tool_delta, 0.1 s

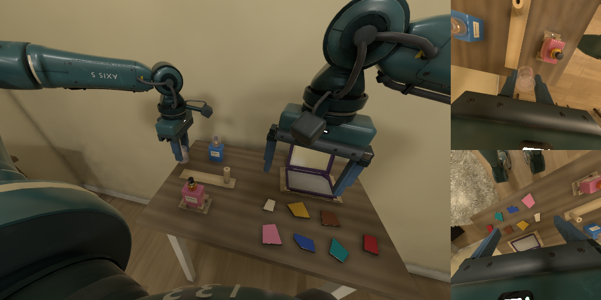R 138 213 205, 0 100 0, -88 0 47, 110. L -129 296 380, 0 100 1, -24 1 -97, 34. Base. Camera 1229, 0 60 80, 100 0 0

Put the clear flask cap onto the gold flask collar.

L515521491500500500494 B500500500
